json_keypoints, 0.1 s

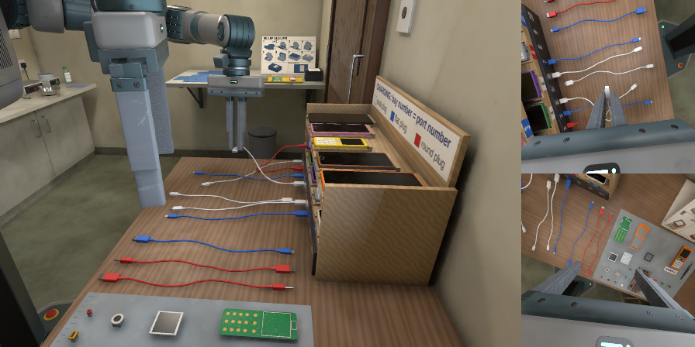R 465 -355 253, 0 0 -100, 0 -100 0, 128. L 597 21 126, -6 -16 -99, -94 34 0, 11. Camera 524 -717 416, 16 88 -45, 98 -18 0
{"right": {"points": [465.3, -355.4, 373.0, 465.3, -281.1, 253.2, 465.1, -429.1, 252.8]}, "left": {"points": [604.2, 40.0, 244.1, 582.9, 26.3, 125.8, 611.9, 15.6, 125.8]}}

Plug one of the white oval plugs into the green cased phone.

{"right": {"points": [465.1, -355.3, 373.0, 465.2, -281.1, 253.1, 465.1, -429.1, 252.8]}, "left": {"points": [618.1, 38.6, 246.1, 605.6, 20.0, 127.8, 625.4, 17.4, 127.8]}}
